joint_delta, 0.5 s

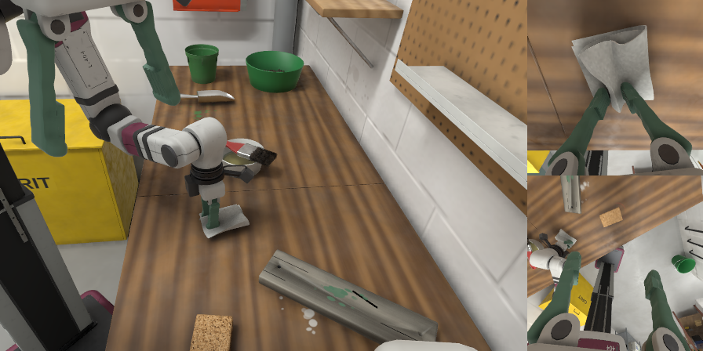R joints 107 2 15 -157 115 -154, 525 41 440, 0 0 -100, 0 -100 0, 100. L joints 7 8 99 8 -105 65, 374 294 19, 1 -1 -100, 88 -48 2, 20. Torso joints 933. Camera 788 -106 594, -44 65 -62, 80 60 5

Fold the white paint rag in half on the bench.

R511501475501487494500 L505497490494504499490
